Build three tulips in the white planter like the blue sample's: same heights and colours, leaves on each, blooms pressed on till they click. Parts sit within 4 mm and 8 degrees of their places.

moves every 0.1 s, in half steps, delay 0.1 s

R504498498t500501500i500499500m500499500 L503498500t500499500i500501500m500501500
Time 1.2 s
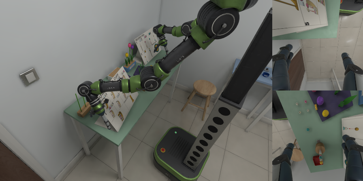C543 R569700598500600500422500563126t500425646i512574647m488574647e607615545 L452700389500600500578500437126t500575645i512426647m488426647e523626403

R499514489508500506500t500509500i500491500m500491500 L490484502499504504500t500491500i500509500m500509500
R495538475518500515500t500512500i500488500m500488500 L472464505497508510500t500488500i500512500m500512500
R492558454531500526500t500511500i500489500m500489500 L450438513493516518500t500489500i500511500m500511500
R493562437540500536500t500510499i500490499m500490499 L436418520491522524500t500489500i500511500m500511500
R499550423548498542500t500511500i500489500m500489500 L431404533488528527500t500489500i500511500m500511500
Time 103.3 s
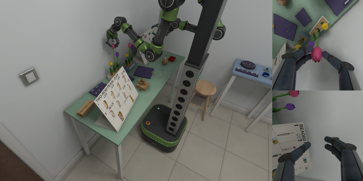C543 R546651619416518551485402509036t500473645i512526647m488526647e665622549 L455662558498597524401500489022t500520645i512481646m488480646e536644498

L501512499
L501514499
L501514499
L500514500
L500512500
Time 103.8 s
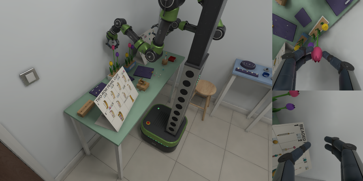C543 R546651619416518551485402509036t500473645i512526647m488526647e665622549 L455665557498597524401500489022t500520645i512481646m488480646e537644497

L500512500
L501512499
L501512499
L501512499
L501514499
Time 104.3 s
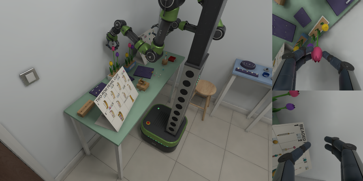C543 R546651619416518551485402509036t500473645i512526647m488526647e665622549 L455668558498597524401500489022t500520645i512481646m488480646e538645497

L501514499
L501514499
L501514499
L503514500
L503512500
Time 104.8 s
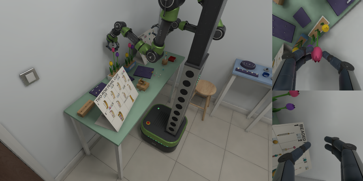C543 R546651619416518551485402509036t500473645i512526647m488526647e665622549 L455671558498597524401500489022t500520645i512481646m488480646e539645496

L501512499
L501512499
L501514499
L501514499
L500514500
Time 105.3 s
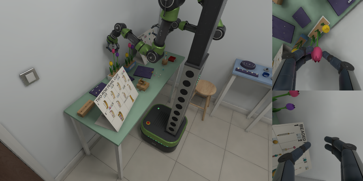C543 R546651619416518551485402509036t500473645i512526647m488526647e665622549 L455674558498597524401500489022t500520645i512481646m488480646e539645496

L500512500
L501512499
L501512499
L501514499
L501514499
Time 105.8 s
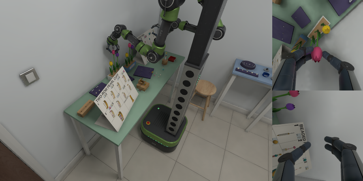C543 R546651619416518551485402509036t500473645i512526647m488526647e665622549 L455677558498597524401500489022t500520645i512481646m488480646e540645495

L501512499
L501508499
hold
hold
hold
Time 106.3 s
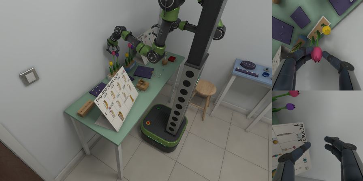C543 R546651619416518551485402509036t500473645i512526647m488526647e665622549 L455679558498597524401500489022t500520645i512481646m488480646e540645495

Lt500494498i500502500m500507498
Lt500498499i500501500m500502499
Lt500501500i500499500m500499500
Lt500502500i500498500m500498500
Lt500503500i500496500m500497500
Lt500504500i500495500m500496500
Lt500510500i500491500m500491500
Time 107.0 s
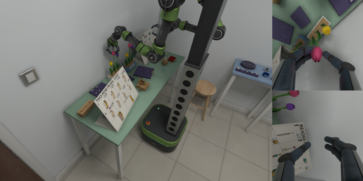C543 R546651619416518551485402509036t500473645i512526647m488526647e665622549 L455679558498597524401500489028t500523645i512478646m488477646e540645495

Li500492500
hold
hold
L501496499
L501480499
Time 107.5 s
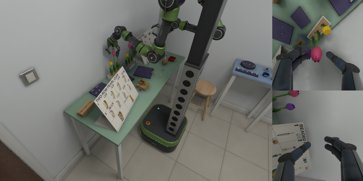C543 R546651619416518551485402509036t500473645i512526647m488526647e665622549 L455679558498597524401500489046t500532645i512470646m488469646e540645495

L501460499
L504436496
L506420489
L515410472
L525406454
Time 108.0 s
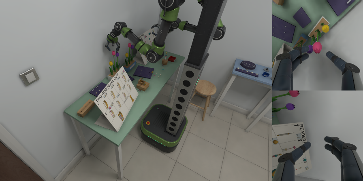C543 R546651619416518551485402509036t500473645i512526647m488526647e665622549 L456667556497597524401500489046t500532645i512470646m488469646e539645496

L535408439
L540414432
L537428437
L529444447
L519466468
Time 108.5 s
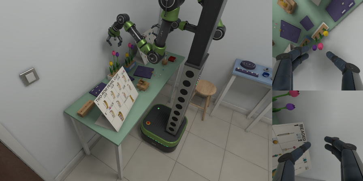C543 R546651619416518551485402509036t500473645i512526647m488526647e665622549 L462651544497597524401500489046t500532645i512470646m488469646e541645493

hold
L503494494
hold
hold
hold
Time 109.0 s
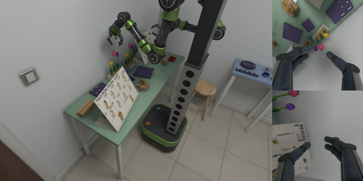C543 R546651619416518551485402509036t500473645i512526647m488526647e665622549 L463649542498597524401500489046t500532645i512470646m488469646e541645493

hold
hold
hold
hold
hold
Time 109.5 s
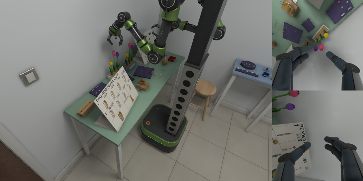C543 R546651619416518551485402509036t500473645i512526647m488526647e665622549 L463649542498597524401500489046t500532645i512470646m488469646e541645493

hold
hold
hold
hold
hold
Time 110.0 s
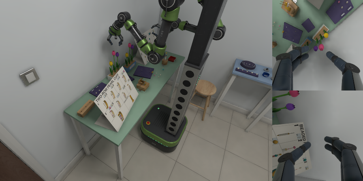C543 R546651619416518551485402509036t500473645i512526647m488526647e665622549 L463649542498597524401500489046t500532645i512470646m488469646e541645493

done
